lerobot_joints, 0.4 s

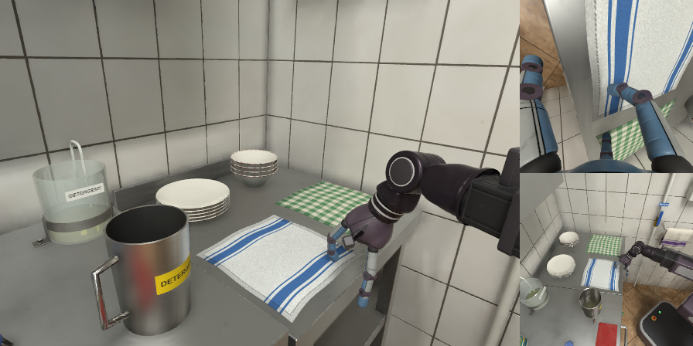R joints -22 36 36 11 -66 5, 604 265 862, 32 31 -89, 90 18 39, 123, tips 0 -97 140, 9 5 147, -88 51 136. Torso joints 602. Camera 60 466 1254, 94 -5 -35, -4 -100 2
{"j1.pos": -21.6, "j2.pos": 35.8, "j3.pos": 35.8, "j4.pos": 11.0, "j5.pos": -65.6, "j6.pos": 4.9, "grip.pos": 87, "thumb_x.pos": 0.0, "thumb_y.pos": -96.7, "thumb_z.pos": 139.6, "index_x.pos": 8.9, "index_y.pos": 5.0, "index_z.pos": 146.5, "middle_x.pos": -88.2, "middle_y.pos": 51.3, "middle_z.pos": 135.6, "t1.pos": 602.4}

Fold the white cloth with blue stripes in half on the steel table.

{"j1.pos": -21.6, "j2.pos": 36.6, "j3.pos": 36.6, "j4.pos": 11.0, "j5.pos": -65.7, "j6.pos": 4.9, "grip.pos": 87, "thumb_x.pos": 0.0, "thumb_y.pos": -96.1, "thumb_z.pos": 139.7, "index_x.pos": 8.1, "index_y.pos": 3.6, "index_z.pos": 147.3, "middle_x.pos": -88.4, "middle_y.pos": 51.5, "middle_z.pos": 135.4, "t1.pos": 600.2}
